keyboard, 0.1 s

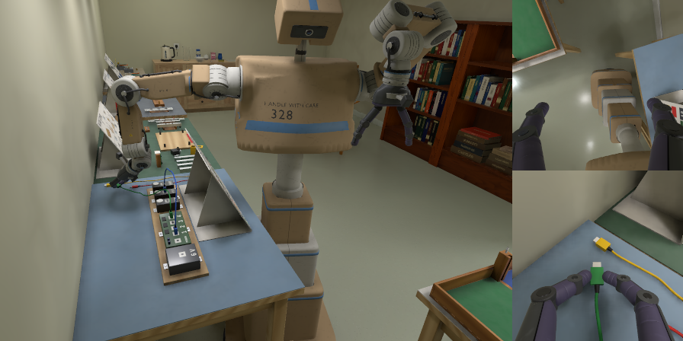R -549 668 1232, -61 70 38, 52 0 85, 13, tips 0 -16 146, 0 14 146. L 344 288 823, 0 100 0, -99 0 -10, 126, tips 0 75 146, 0 -74 147. Base. Camera 705, 2 43 90, 100 -4 0

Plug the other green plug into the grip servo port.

R> d5 r4 k2 l3 x13
